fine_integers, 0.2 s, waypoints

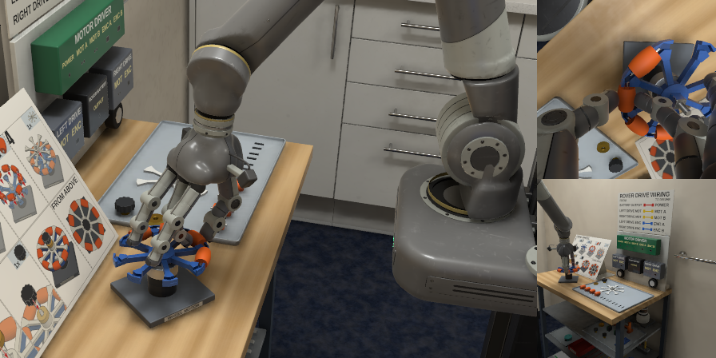R 472 102 897, 10 10 -99, 66 74 14, 16, tips 0 -21 176, 30 98 176, 0 19 178, -30 94 176. Camera 221 1160 1640, 12 -85 -51, -99 -16 5
47182,10228,89730,11037,28723,1967,1616,0,-2077,17579,3034,9766,17554,0,1868,17768,-3034,9400,17593

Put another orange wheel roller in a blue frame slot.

47190,10224,89731,11034,28722,1966,1514,0,-2231,17580,3034,9737,17569,0,1872,17769,-3034,9403,17588
